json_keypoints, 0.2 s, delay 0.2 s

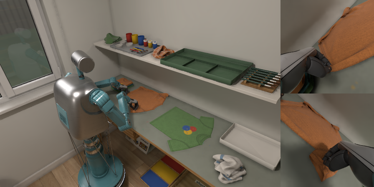R 452 -81 814, 1 0 -100, 97 -25 1, 0, tips 15 48 120, 22 53 124, 4 53 124. L 561 190 816, 1 0 -100, -100 6 -1, 0, tips 16 -47 121, 21 -60 125, 4 -53 123. Base. Camera -424 -1249 1875, 54 66 -52, 73 -68 -9
{"right": {"points": [450.7, -81.2, 934.1, 442.1, -78.3, 814.0, 461.5, -83.3, 814.2], "thumb": [15.2, 47.8, 120.3], "index": [22.3, 53.4, 124.0], "middle": [4.1, 53.5, 123.7]}, "left": {"points": [560.1, 190.2, 936.1, 551.0, 190.3, 816.0, 570.9, 189.1, 816.1], "thumb": [16.4, -46.9, 120.9], "index": [20.6, -59.8, 125.2], "middle": [4.1, -53.3, 123.4]}, "base": [0.0, 0.0, 0.000]}

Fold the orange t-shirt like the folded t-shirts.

{"right": {"points": [451.0, -81.6, 935.0, 441.7, -78.9, 815.0, 461.1, -83.9, 815.0], "thumb": [20.5, 75.9, 103.0], "index": [19.1, 31.6, 112.0], "middle": [4.7, 41.6, 117.8]}, "left": {"points": [560.5, 190.5, 934.3, 550.5, 190.9, 814.3, 570.5, 189.8, 814.3], "thumb": [21.0, -75.9, 103.6], "index": [19.7, -31.3, 111.5], "middle": [4.8, -42.3, 117.7]}, "base": [0.0, -0.1, 0.000]}
